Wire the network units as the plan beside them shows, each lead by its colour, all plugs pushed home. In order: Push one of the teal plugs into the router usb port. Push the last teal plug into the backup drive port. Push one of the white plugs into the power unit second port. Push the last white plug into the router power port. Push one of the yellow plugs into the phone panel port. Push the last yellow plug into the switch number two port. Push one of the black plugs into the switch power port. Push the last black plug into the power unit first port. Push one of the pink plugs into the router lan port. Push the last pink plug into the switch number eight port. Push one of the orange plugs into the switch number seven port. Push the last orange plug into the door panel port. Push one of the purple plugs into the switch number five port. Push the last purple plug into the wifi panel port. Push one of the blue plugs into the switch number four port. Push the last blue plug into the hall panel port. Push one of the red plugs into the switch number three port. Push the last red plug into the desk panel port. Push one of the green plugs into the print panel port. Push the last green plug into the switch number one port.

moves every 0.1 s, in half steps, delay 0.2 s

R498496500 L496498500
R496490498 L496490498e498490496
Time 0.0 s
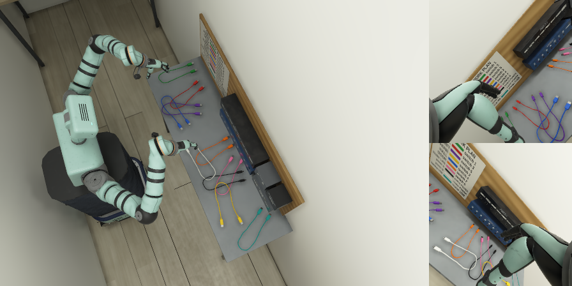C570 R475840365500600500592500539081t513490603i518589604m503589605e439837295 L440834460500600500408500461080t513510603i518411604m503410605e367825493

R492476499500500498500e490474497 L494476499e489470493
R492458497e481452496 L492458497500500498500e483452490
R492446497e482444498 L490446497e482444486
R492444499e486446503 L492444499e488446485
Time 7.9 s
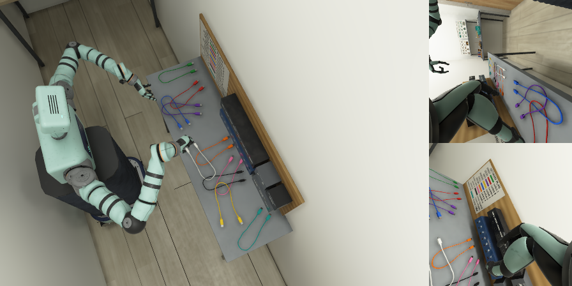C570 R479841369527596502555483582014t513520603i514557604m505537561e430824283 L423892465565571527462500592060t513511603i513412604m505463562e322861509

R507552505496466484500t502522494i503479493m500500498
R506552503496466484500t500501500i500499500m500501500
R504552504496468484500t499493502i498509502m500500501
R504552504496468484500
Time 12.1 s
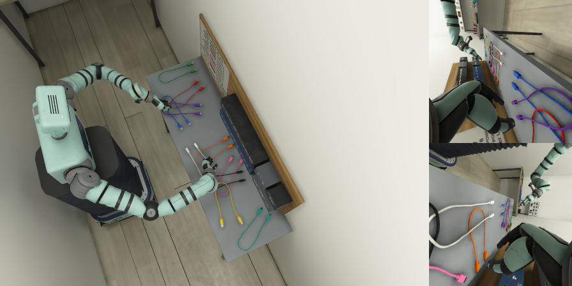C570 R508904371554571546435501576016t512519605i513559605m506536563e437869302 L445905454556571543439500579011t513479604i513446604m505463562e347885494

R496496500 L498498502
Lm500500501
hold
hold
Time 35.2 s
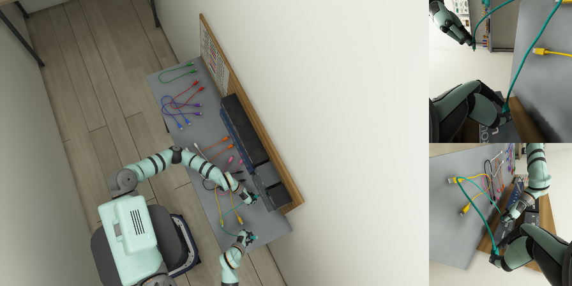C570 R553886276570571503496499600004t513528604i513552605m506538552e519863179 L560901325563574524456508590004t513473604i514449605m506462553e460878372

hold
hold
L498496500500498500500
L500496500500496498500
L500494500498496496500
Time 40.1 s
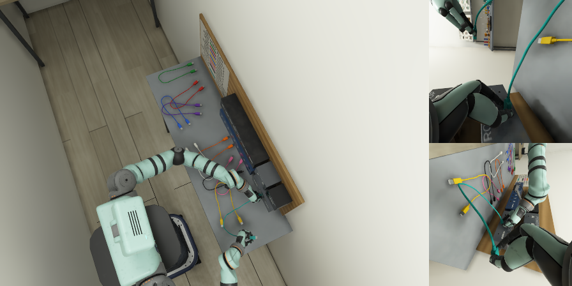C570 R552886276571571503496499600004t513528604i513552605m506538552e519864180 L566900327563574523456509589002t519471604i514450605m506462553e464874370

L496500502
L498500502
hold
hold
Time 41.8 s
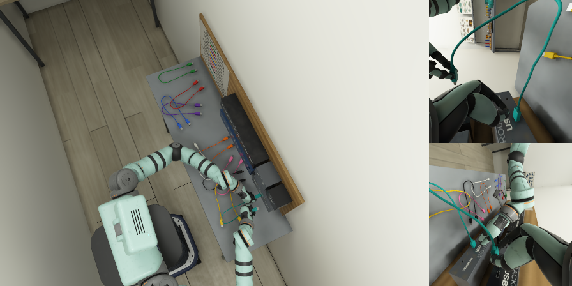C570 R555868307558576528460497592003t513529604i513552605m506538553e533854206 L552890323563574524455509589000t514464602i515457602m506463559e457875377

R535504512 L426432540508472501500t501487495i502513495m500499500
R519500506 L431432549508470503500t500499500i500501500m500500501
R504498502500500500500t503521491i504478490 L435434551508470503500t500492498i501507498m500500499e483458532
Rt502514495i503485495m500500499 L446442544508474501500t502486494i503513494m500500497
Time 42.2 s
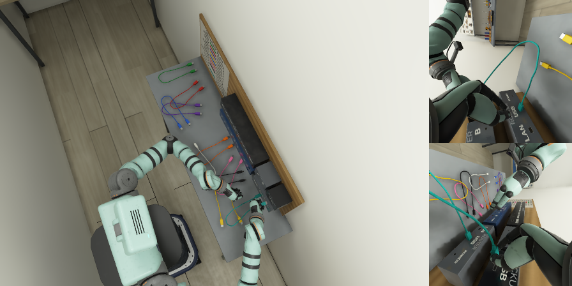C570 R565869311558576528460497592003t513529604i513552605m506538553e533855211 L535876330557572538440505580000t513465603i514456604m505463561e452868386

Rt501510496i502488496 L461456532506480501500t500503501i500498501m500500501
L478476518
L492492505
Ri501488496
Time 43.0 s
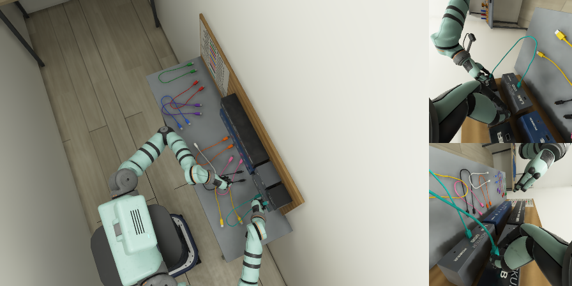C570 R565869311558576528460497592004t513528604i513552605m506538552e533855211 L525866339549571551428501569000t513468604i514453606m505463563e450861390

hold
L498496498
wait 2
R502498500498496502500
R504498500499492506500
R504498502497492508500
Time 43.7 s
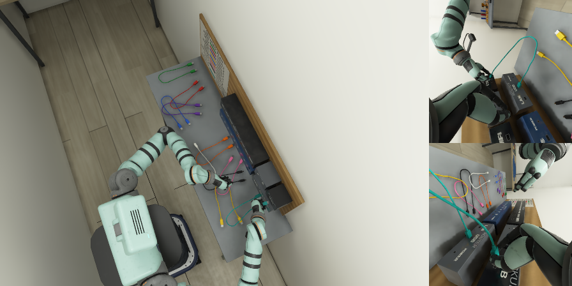C570 R565869311557577529458497591004t513528604i513552605m506538552e534855211 L525866339549571551428501569000t513468604i514453606m505463563e450861390

R506500501497492508500
R508498503
R509496505
R509498505
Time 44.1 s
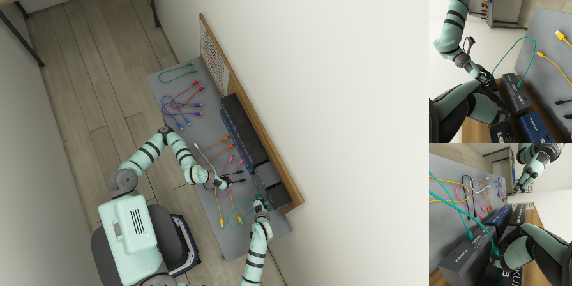C570 R567870312551580530454496589004t513528604i513552605m506538552e534854213 L525866339549571551428501569000t513468604i514453606m505463563e450861390

R506498503
Rt500512496i502487495m500500501
R504498500t500515495i503484494
Rt499517494i503482493
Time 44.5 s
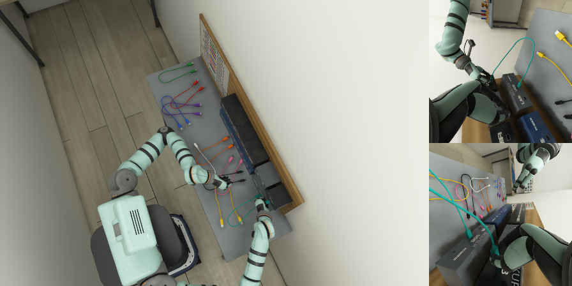C570 R568870313551580530454496589004t514528604i513551605m506538552e534854215 L525866339549571551428501569000t513468604i514453606m505463563e450861390

Rt500520492i504480491
Rt500522491i504477490
Rt501524489i505475488
Rt501527487i505473486
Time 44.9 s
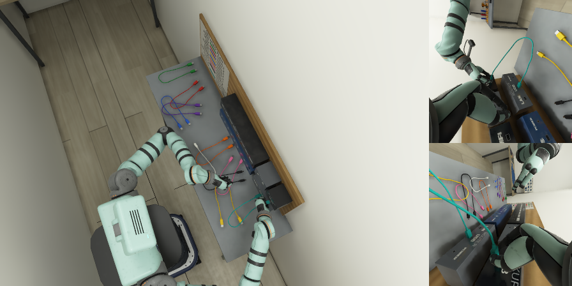C570 R568870313551580530454496589003t514529604i513551605m506538553e534854215 L525866339549571551428501569000t513468604i514453606m505463563e450861390

R506498503t502529485i506471484
R513498505500498500500t502530485i506470484
R515500507
R517502508500498498500
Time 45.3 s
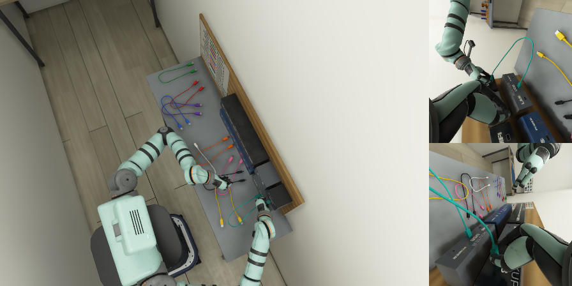C570 R569869313551580530453496588002t515529603i513551605m506538553e534854216 L525866338549571551428501569000t513468604i514453606m505463563e450861390

R519502508t500529485
R521500506
Rt500529485 L502500502
hold
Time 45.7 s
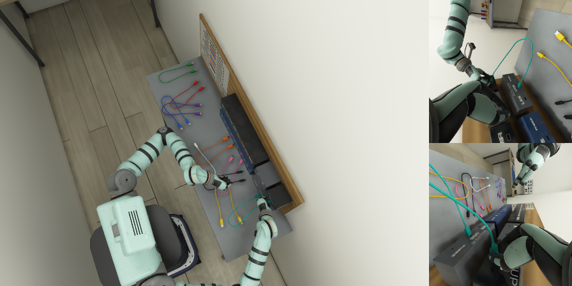C570 R571869314551580531452497588002t517530603i513551605m506538553e534854218 L524865338549571551428501569000t513468604i514453606m505463563e450861390

R504502502
R496502498
R496502498500500500500
hold
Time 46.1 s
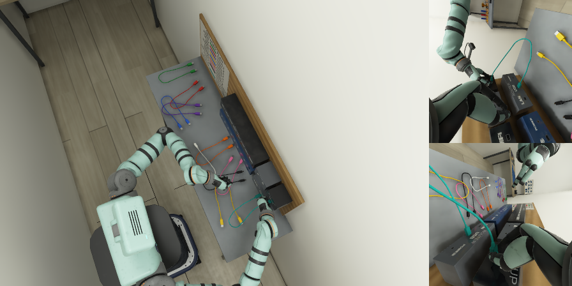C570 R571869314551580531452497588002t517530603i513551605m506538553e534854217 L525866338549571551428501569000t513468604i514453606m505463563e450861390

hold
hold
hold
hold
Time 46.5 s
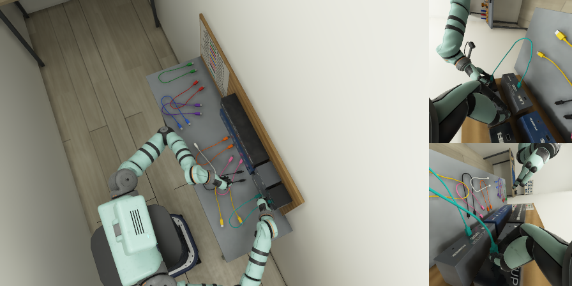C570 R570870314551580531452497588002t516530603i513551605m506538553e534854216 L525866339549571551428501569000t513468604i514453606m505463563e450861390

hold
Rt500516494i503483494 L489510511500490500500t500505500i499494500
Rt501500500i500499500 L481524526500480500500t500511500i499489500
Rt500499500i500501500 L474532539500474500500t500512500i499488500
R498496500t500498500i500501500 L471540547500468500500
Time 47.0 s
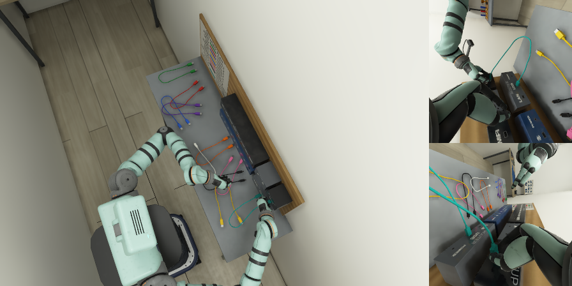C570 R570870313551580531452497588003t517529604i513552606m506538553e534854216 L523869341545571554423501564003t513472604i513449605m505463563e448862391

R489482495t500498500i500502500 L467546548500464500500
R477468488t497503500i501495499m499499509 L467546548500464502500
R451462477t497512497i502486496m499499507 L467542550502464502500
R426466467t499519493i504480492m500500503 L467542550502464500500
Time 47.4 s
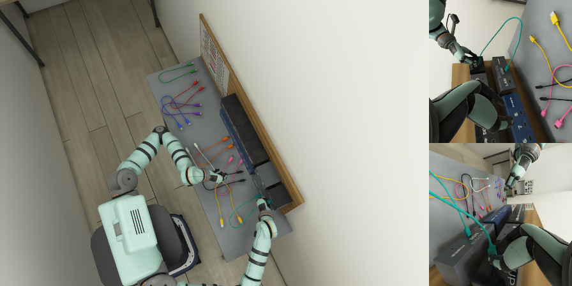C570 R567866312551580531452497588004t515528604i513552605m505536557e534852214 L516880354528571564408500539016t513481604i513441606m505463563e441867393

R410486467502496498500t498498501i500501501m500500504 L467542550500464500500
R407512471502494496500t499495502i498505502m500500503 L469544553500464500500
R413546479502492496500t500506498i499494498m500500502 L469546553502464500500
R420572488502490496500t499498501i498501501m500500501 L467548552502464500500
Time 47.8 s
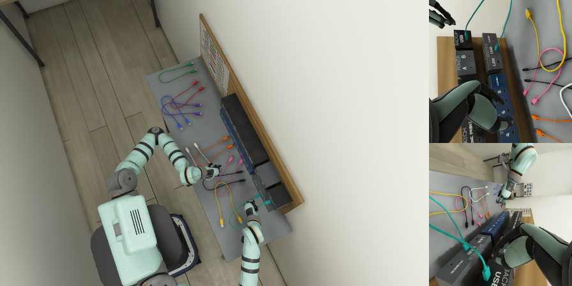C570 R551864306553578533451497587000t513532603i515547605m505536561e533851204 L509889364512571569401501516016t513481604i513441606m505463563e434872393

R425580494502490496500t500504499i500496499 L467546554500464502500
R425580496501490494500t501514495i502487494m500500498e479568488 L468544556500464502500
R427580495501490494500t500500501i500499500m500500501e475572493 L465542554500464500500
R427580495501488494500t501509497i502491497m500500499e471572493 L463542552502464500500
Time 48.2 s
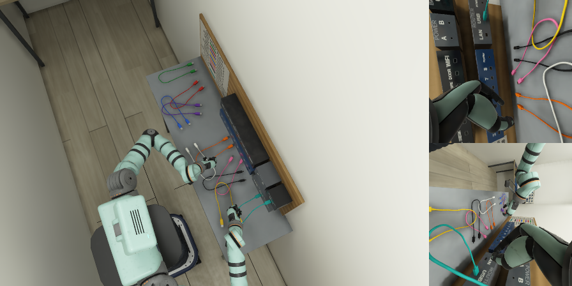C570 R532883304554575538444498583000t513535603i514543604m505537561e529863199 L501901378490571569401500485016t513481604i513441606m505463563e427878393

R427578495503490494500t500497502i500503502m500500502 L465544554502464500500
R431574493503490494500t500497501i499503501m500500501 L467544554500464500500
R445562494502492496500i499503501 L467542552500464500500
R459546494502494496500 L471540549502466500500e487514495
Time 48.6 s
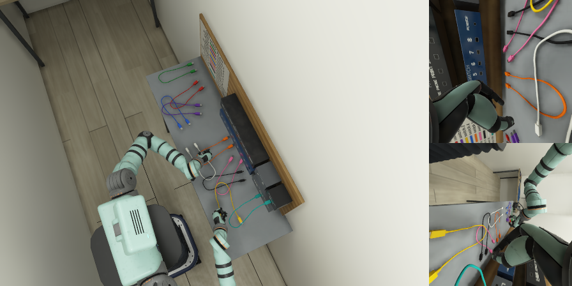C570 R519898304554572543438499579000t513533604i514545605m505536562e521879197 L494910389473571565407500462016t513481604i513441606m505463563e421883392

R476524496 L476534541502472500500
L483524530500480500500
L489512515500490500500
hold
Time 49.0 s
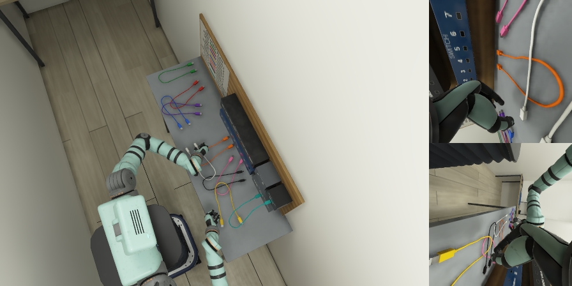C570 R513905303554571545436500577000t513532605i514547606m505536563e517885196 L488918399460571558418500443016t513481604i513441606m505463563e418886390

hold
hold
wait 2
R500498498 L502496498
hold
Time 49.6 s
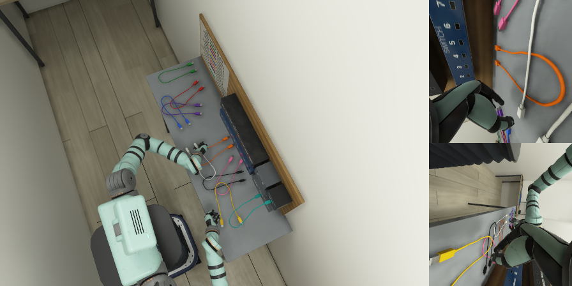C570 R513905303554571545436500577000t513532605i514547606m505536563e517885196 L488919399459571558418500442016t513481604i513441606m505463563e418886390

hold
hold
R498498498 L492512501
L488524503
L488528505
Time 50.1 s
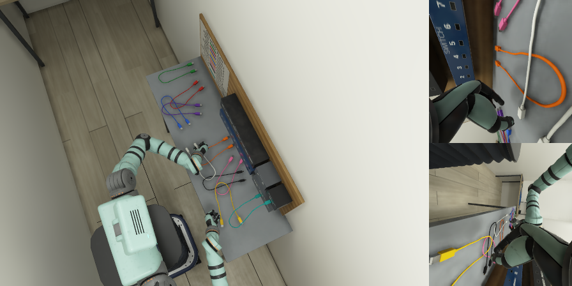C570 R514905303554571545436500577000t513532605i514547606m505536563e517885196 L488919399460571558418500442016t513481604i513441606m505463563e418886390

L490528505t500497500i500504500
L492524505t500495500i500506500
L494518505t500495500i500506500
L496508500t500495500i500506500
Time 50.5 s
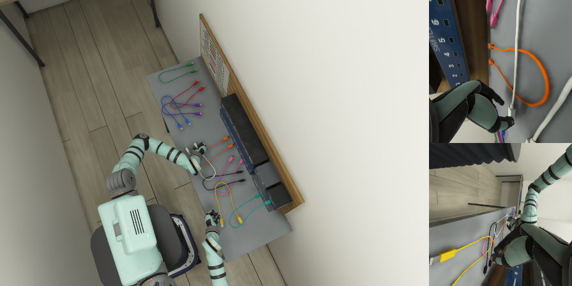C570 R514905303554571545436500577000t513532605i514547606m505536563e517885196 L486926400459571558418500442014t513480604i513442606m505463563e416886390

Lt500496500i501506500
Lt500496500i501506500
Lt500496500i501507500
Lt500496500i501507499
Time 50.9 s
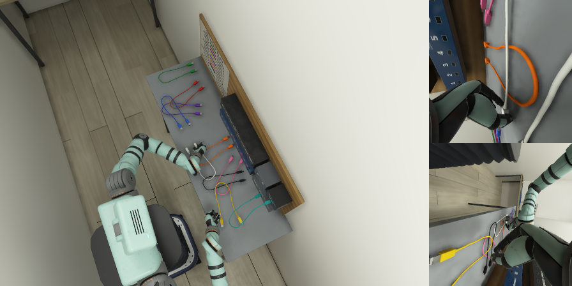C570 R514905303554571545436500577000t513532605i514547606m505536563e517885196 L486928401459571558418500442005t513474605i513449606m505463563e415886390

Lt500495499i501507498m500500499
Lt502486495i503516493m500500497
Lt502484494
Lt501486495i502514494m500500497
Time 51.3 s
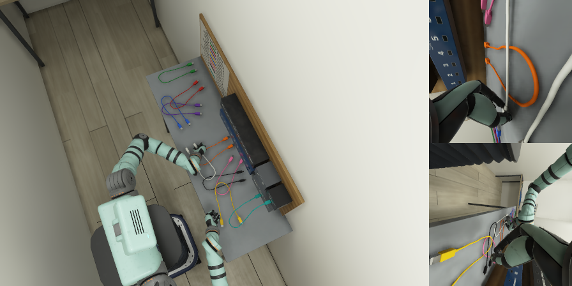C570 R514905303554571545436500577000t513532605i514547606m505536563e517885196 L486928401459571558418500442002t513473605i514452606m505463562e415886390

Lt501485494i501516493m500500497
Lt502483493i502519491
Lt503484494i503517493m500500497
Lt502489496i502512495
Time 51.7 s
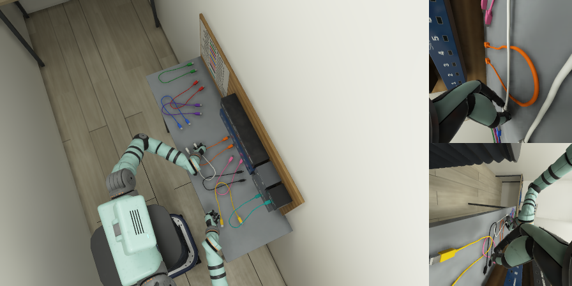C570 R514905303554571545436500577000t513532605i514547606m505536563e517885196 L486928401459571558418500442001t512472604i513453606m505463558e416886390

L498494498m500500497
L500478496500502500500t502486495i501515494
L503454494500504500500t502488496i502512495m500500498e503486508
L510438479500510500500m500500498e509484509
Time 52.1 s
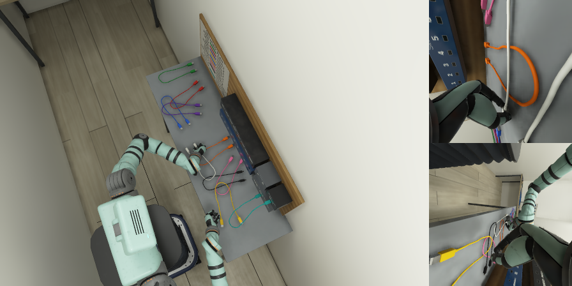C570 R514905303554571545436500577000t513532605i514547606m505536563e517885196 L486927401460571558418500442001t512472604i513453605m505463555e415886391

L514430462500518500500m500499498e513490505
L515428454500520500500t502487496i502513495e516496500
L517428450500522500500t503484495i503515494e522496500
L519432448500524500500t503481493i503518492e528496497
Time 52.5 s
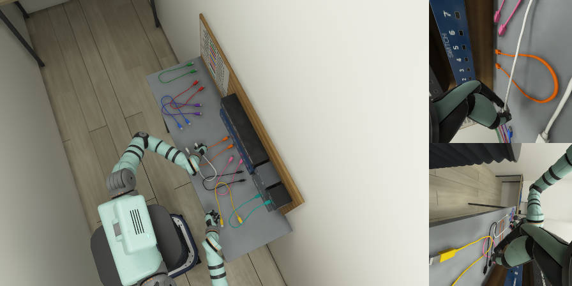C570 R514905303554571545436500577000t513532605i514547606m505536563e517885196 L488914395466571561413500451002t513472604i513453605m505463553e417884392

L521434446500526500500t503479492i504521491e532498495
L520442444500528500500t503478490i502523488e534496495
L520450444502530500500t504476489i503526486e534492497
L522458441500530502500e536492494
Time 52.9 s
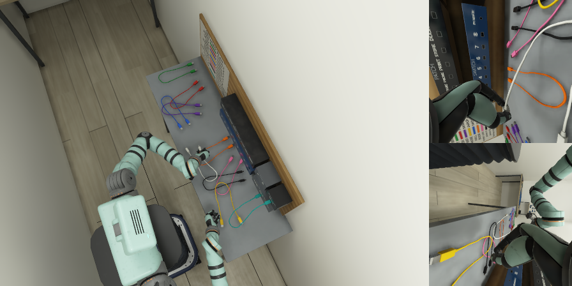C570 R514905303554571545436500577000t513532605i514547606m505536563e517885196 L493899384479571567405500469001t512471604i515453606m505462553e424883391

L522464439500528500500i504525486e537494492
L522468439500528500500t505478491i504522489
L520466442500530500500t504486495i502515494
L520464444500530500500t504488496i502512495
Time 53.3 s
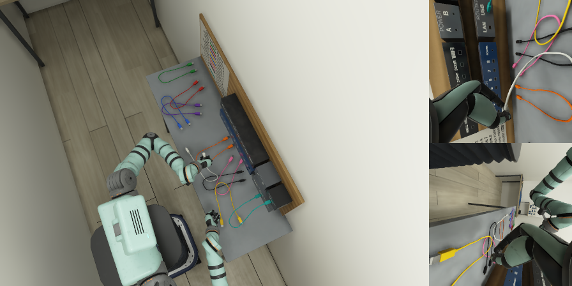C570 R514905303554571545436500577000t513532605i514547606m505536563e517885196 L499891371494571570400500491001t512471604i514453605m505462553e432882389

L519462446500530500500
L517458448498530500500t501489496i502512495
L513454452498528500500
L508446465500528500500
